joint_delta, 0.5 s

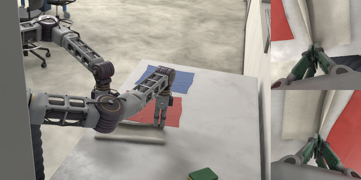R joints 75 18 -70 52 -111 96 -116, 727 -158 37, -5 -4 -100, 54 84 -6, 2. L joints 93 22 -104 98 -87 76 -138, 507 -14 38, -3 -3 -100, -54 -84 4, 2. Torso joints 374. Camera -47 -1269 889, 44 77 -46, 88 -47 5

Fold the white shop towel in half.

R497486495481496486497498 L493506494498492493494499
